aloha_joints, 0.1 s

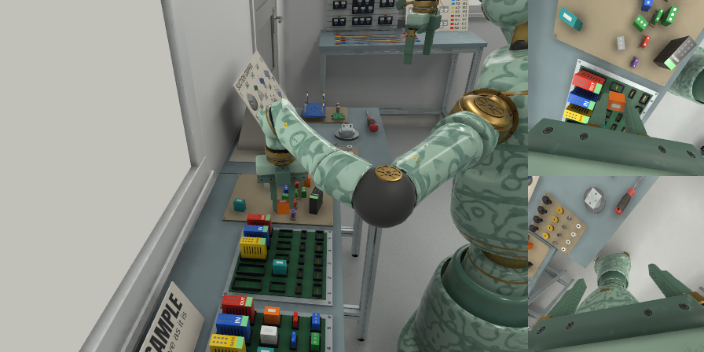R joints 142 35 -92 111 -93 120 -143, 393 -122 304, 0 0 -100, 0 -100 0, 110. L joints 124 93 -107 113 129 -116 15, 392 481 97, 0 0 -100, -69 -73 0, 27. Torso joints 235. Base. Camera -103 1000 621, 62 -58 -53, -71 -70 -6
[2.168, 1.623, -1.873, 1.978, 2.255, -2.016, 0.270, 0.24, 2.480, 0.604, -1.613, 1.930, -1.625, 2.091, -2.498, 1.00, 0.235, 0.000, 0.000, 0.000]

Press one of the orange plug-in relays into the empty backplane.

[2.111, 1.646, -1.921, 1.995, 2.136, -1.881, 0.030, 0.00, 2.480, 0.604, -1.613, 1.931, -1.625, 2.092, -2.498, 1.00, 0.235, 0.000, 0.000, 0.000]
